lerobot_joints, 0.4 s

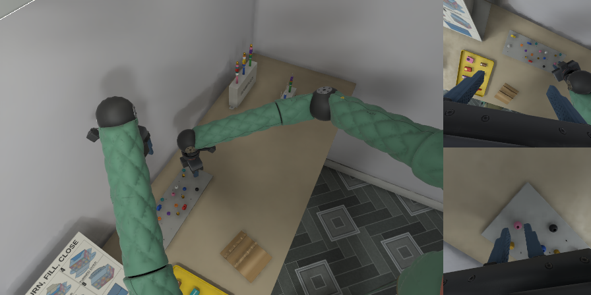R joints 58 46 -74 78 69 -78 -16, 862 -395 47, 0 -1 -100, -73 68 -1, 25. L joints 71 0 -51 70 56 -116 55, 888 -150 421, 0 0 -100, 0 -100 0, 110. Torso joints 835. Base. Camera 501 207 1123, 22 -56 -80, -94 -33 -2
{"right_j1.pos": 57.8, "right_j2.pos": 46.3, "right_j3.pos": -73.6, "right_j4.pos": 78.1, "right_j5.pos": 69.2, "right_j6.pos": -77.8, "right_j7.pos": -16.0, "right_grip.pos": 23, "left_j1.pos": 71.4, "left_j2.pos": 0.0, "left_j3.pos": -51.4, "left_j4.pos": 70.5, "left_j5.pos": 55.6, "left_j6.pos": -116.4, "left_j7.pos": 55.4, "left_grip.pos": 100, "t1.pos": 834.7, "forward.pos": 0.0, "left.pos": 0.0, "turn_left.pos": 0.0}

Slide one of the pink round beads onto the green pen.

{"right_j1.pos": 56.6, "right_j2.pos": 45.5, "right_j3.pos": -73.7, "right_j4.pos": 76.7, "right_j5.pos": 68.5, "right_j6.pos": -76.5, "right_j7.pos": -16.5, "right_grip.pos": 23, "left_j1.pos": 71.4, "left_j2.pos": 0.0, "left_j3.pos": -51.4, "left_j4.pos": 70.5, "left_j5.pos": 55.6, "left_j6.pos": -116.4, "left_j7.pos": 55.4, "left_grip.pos": 100, "t1.pos": 834.7, "forward.pos": 0.0, "left.pos": 0.0, "turn_left.pos": 0.0}
